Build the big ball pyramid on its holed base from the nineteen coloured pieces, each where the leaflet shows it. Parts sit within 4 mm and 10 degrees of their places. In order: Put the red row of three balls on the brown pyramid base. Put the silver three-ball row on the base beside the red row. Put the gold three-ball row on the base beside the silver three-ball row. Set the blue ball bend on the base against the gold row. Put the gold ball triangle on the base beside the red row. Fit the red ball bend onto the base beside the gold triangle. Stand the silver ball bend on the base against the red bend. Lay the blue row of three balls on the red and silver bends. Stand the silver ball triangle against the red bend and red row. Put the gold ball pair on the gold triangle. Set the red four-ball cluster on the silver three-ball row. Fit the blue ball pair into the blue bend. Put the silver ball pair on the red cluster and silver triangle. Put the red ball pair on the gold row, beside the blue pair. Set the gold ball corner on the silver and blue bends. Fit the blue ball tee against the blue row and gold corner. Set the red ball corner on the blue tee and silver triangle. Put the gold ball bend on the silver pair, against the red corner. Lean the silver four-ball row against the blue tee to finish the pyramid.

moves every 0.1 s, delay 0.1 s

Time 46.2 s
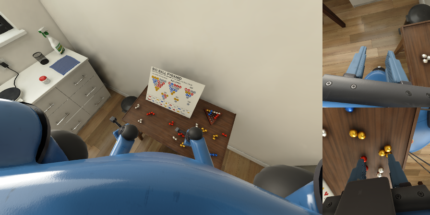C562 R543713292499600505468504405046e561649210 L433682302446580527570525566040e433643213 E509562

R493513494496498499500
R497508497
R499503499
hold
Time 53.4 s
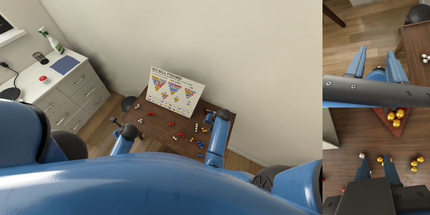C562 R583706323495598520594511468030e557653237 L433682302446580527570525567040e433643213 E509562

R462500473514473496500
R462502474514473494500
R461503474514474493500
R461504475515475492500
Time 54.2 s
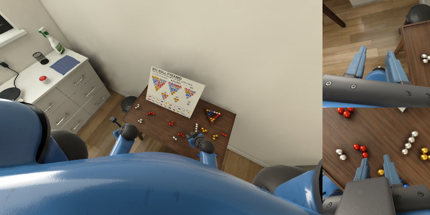C562 R550709301486585552588487545030e554643193 L433682302446580527570525567040e433643213 E509562

R485517504504494498500
R493511506
R498505504500500500500
hold
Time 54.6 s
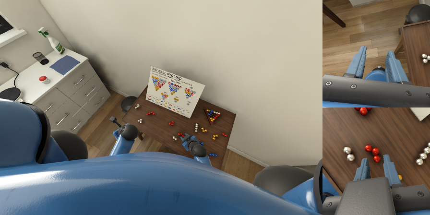C562 R542716302484581556582479553030e561643194 L433682302446580527570525566040e433643213 E509562

hold
hold
R499505503
R498511507500501500500
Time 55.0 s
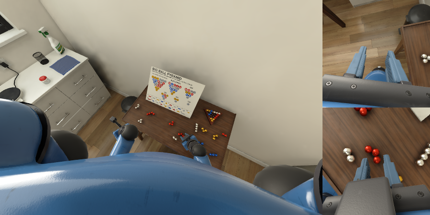C562 R543717302484581556582479553030e561643194 L433682302446580527570525566040e433643213 E509562

R497512509
R497511509
R498509506
R499505503
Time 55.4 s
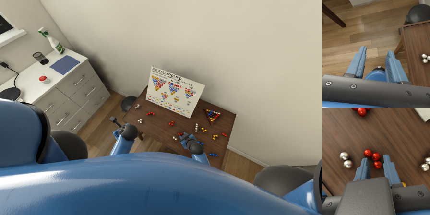C562 R541722305485581556582479553030e561645198 L433682302446580527570525566040e433643213 E509562

R500502501
hold
hold
R500500500500500500470
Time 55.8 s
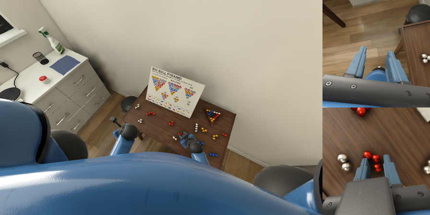C562 R541723306485581556582479553030e561646200 L433682302446580527570525566040e433643213 E509562

hold
hold
hold
hold
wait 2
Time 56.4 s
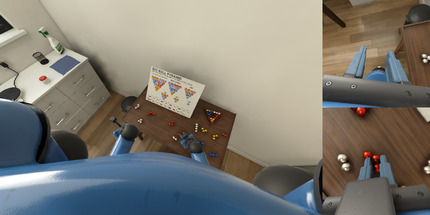C562 R541723306485581556582479553017e561646200 L433682302446580527570525566040e433643213 E509562

hold
R500493500
R502485501500501500500
R508476504498505500500
R516470508496509500500
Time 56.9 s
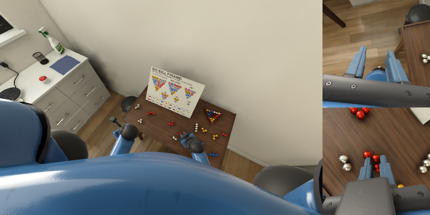C562 R542719307486582556583479551017e561645199 L433682302446580527570525566040e433643213 E509562

R525474515494515501500
R533481520494521501500
R537487523494523500500
R539491523494524500500
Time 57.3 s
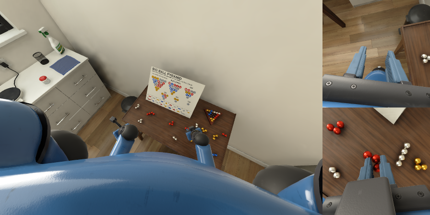C562 R554708314498586551594484530017e557647203 L433682302446580527570525566040e433643213 E509562

R539494523495525499500
R540495523497525498500
R540495523498525498500
R539495522499525498500
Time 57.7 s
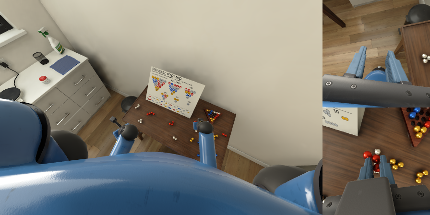C562 R571706324517589543599484495017e555651217 L433682302446580527570525566040e433643213 E509562

R539497522500525497500
R540500522502525496500
R539501522503524496500
R538502522504524496500
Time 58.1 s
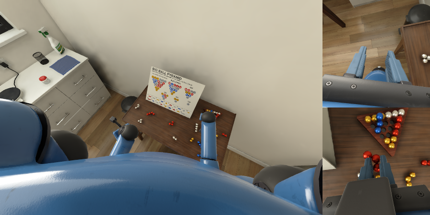C562 R589705333535587534589481458017e556653232 L433682302446580527570525566040e433643213 E509562

R536505521504522495500
R532509519504519495500
R524514514504514496500
R516517509503509497500
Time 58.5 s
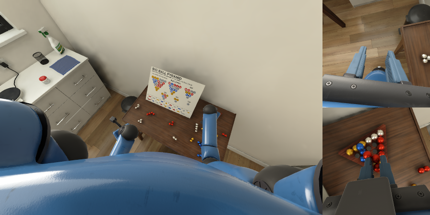C562 R604709342550583525570479432017e559652248 L433682302446580527570525566040e433643213 E509562

R509515504502505498500
R503510501
R500505500
hold
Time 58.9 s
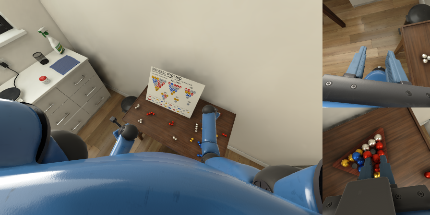C562 R607715343553581524565479427017e560651253 L433682302446580527570525566040e433643213 E509562

hold
R500505501501501500500
R500509501
R500508501501500499500
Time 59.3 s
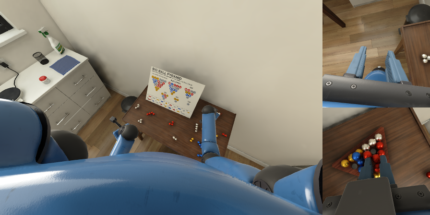C562 R607717344554581524564479426017e560651254 L433682302446580527570525566040e433643213 E509562

R500505500
R500503500
R500502500500500500515
R500501500500500500506
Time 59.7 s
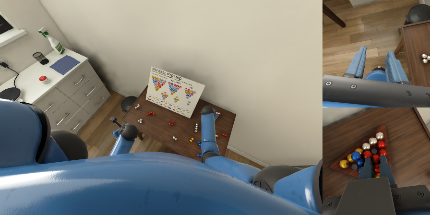C562 R607719344554580525564479426017e560650254 L433682302446580527570525566040e433643213 E509562

hold
hold
hold
hold
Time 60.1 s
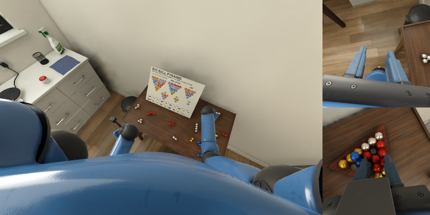C562 R608719344554580524564479426032e560650254 L433682302446580527570525567040e433643213 E509562

hold
hold
hold
hold
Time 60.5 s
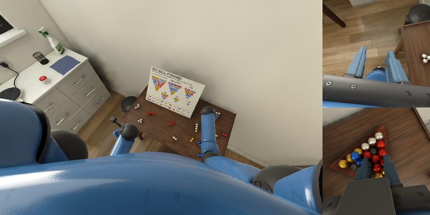C562 R608719344554580524564479426023e560650254 L433682302446580527570525566040e433643213 E509562

hold
hold
R497494498 L502501504500499498509
R493487495500500501500 L503503510501497496500
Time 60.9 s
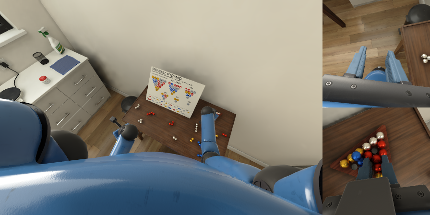C562 R607718344554580524564479426023e560650254 L433682302446580527570525567040e433643213 E509562

R488478488501501503500 L505507520502493493500
R486471481501501506500 L508511530502490490500
R492474473501502512500 L510513539501489488500
R501480467502504518500 L512514544501487486500
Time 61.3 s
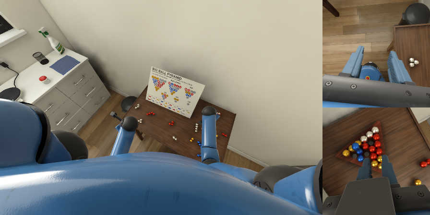C562 R602708337548584525565485425023e558652246 L436686313454586523564514575049e440647221 E509562

R507487465502505519500 L514514545501486486500
R509492468501504518500 L514514544501486486500
R508494474501503516500 L514515544500485486500
R507495480501503512500 L514516545500485487500
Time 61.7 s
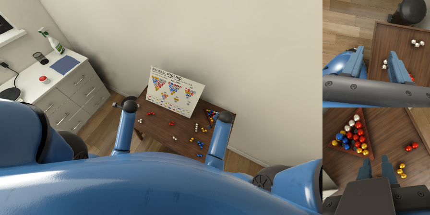C562 R605702322522594526561507421023e556653235 L443693335471595514545501589049e449653249 E509562

R504497487500503508500 L514516544499485487500
R502498492499502505500 L514517542498485487500
L513518542498485488500
L513520542497485489500
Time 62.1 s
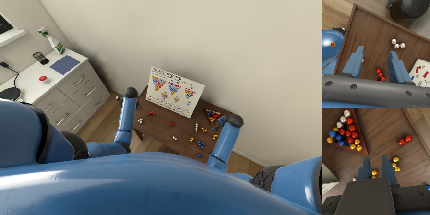C562 R606701317515596525558512419023e556653235 L449702354487599506523497597049e451650271 E509562

R500500499500500500500 L511522537497487490500
L509524530498489491500
L507526520498492494500
L504524512499495497500
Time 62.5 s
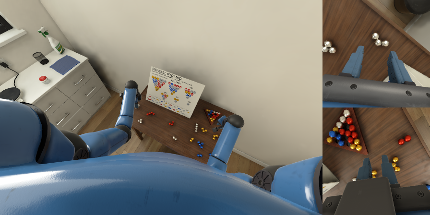C562 R606701317515596525558512419023e556653235 L453712368500600500505500600049e451644289 E509562

L502518505500498498500
L501511501
L500505500501500500500
hold
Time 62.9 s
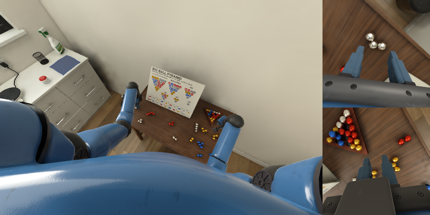C562 R606701317515596525558512419023e556653235 L454718370501600500503500600049e451643292 E509562

hold
hold
L501505500
L501511501500499500500
L501514501
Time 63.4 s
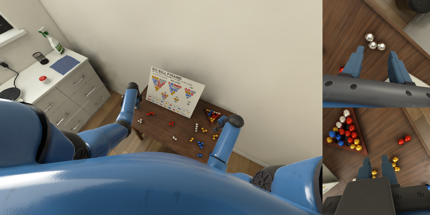C562 R606701317515596525558512419023e556653235 L454719370501600500503500600049e451643292 E509562

L500513500
L500510500
L500506500
hold
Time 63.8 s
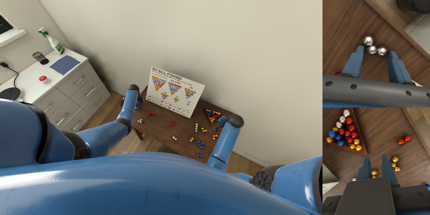C562 R606701317515596525558512419023e556653235 L454725370501600500502500600049e451642294 E509562

hold
L500499500500500500460
L500500500500500500460
L500500500500500500460
hold
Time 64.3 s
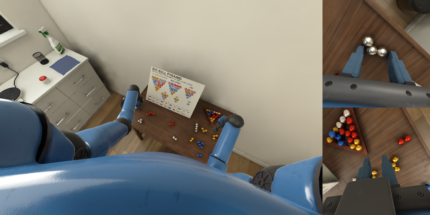C562 R606701317515596525558512419023e556653235 L454725370501600500502500600049e451642294 E509562

L499499500500500500460
L499499500500500500490
L500499500500500500490
L500499500500500500490
hold
L500500500
hold
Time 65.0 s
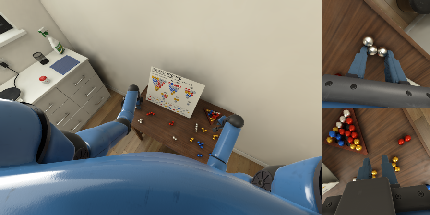C562 R606701317515596525558512419023e556653235 L454725370501600500502500600037e451642294 E509562

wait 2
R496498502501503503506 L501491499
R492495504502507508500 L503482499500498500500
R486489507504512514500 L512475496498491498500
R480485511505518520500 L522471492496483495500
